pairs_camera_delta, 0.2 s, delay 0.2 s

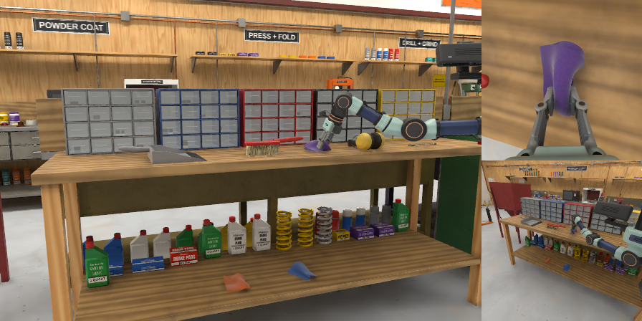R 382 -68 1741, -31 83 46, 86 3 52, 24. Base. Camera 1132, -1 -99 -15

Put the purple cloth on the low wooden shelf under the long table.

position x=-19 y=-95 z=-45 rotation rx=+2.2 ry=-4.0 rz=+6.3 grip=-16 | base forward=+0 left=+0 turn_left=+0.0
